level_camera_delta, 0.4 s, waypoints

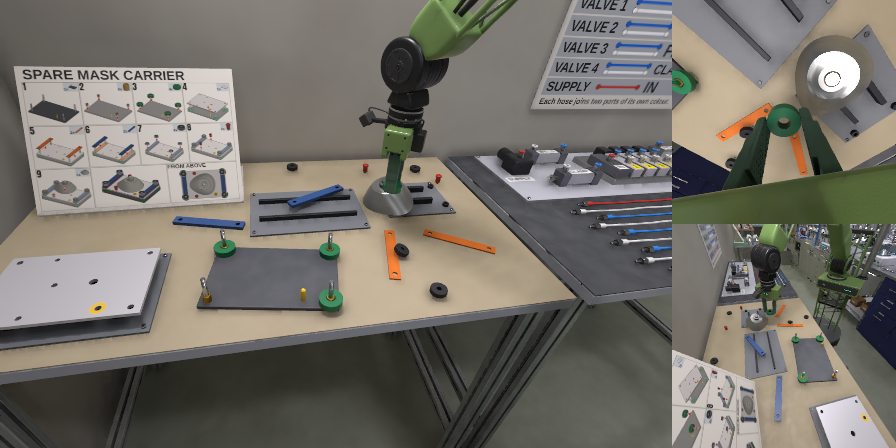R 140 353 636, -1 100 -1, 36 1 93, 38. Base. Camera 446, 3 58 81, 100 -6 0

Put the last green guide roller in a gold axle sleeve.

R500500501500500500462 B571575614
